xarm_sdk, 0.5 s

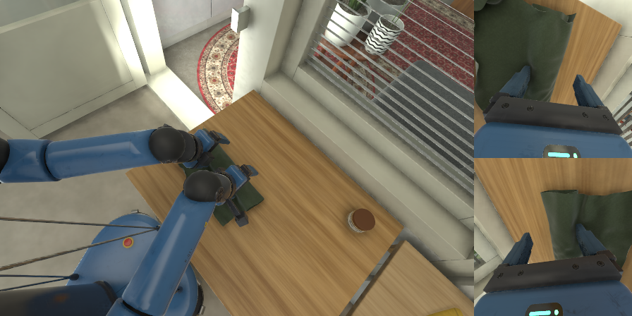R 499 -72 42, 57 0 -82, -82 0 -57, 86. L 499 54 42, 57 0 -82, 82 0 57, 86. Base. Camera 293 -200 679, 35 27 -90, 76 -65 9
right.set_servo_cartesian([498.6, -71.9, 41.6, -145.5, -0.1, -90.0])
right.set_gripper_position(780)
left.set_servo_cartesian([499.1, 53.8, 41.6, 145.2, -0.1, 90.1])
left.set_gripper_position(778)
base.move(0.0, 0.0, 0.0)

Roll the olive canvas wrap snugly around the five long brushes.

right.set_servo_cartesian([509.5, -71.4, 47.6, -144.0, -0.1, -90.0])
left.set_servo_cartesian([510.3, 53.4, 47.2, 143.8, -0.3, 90.2])
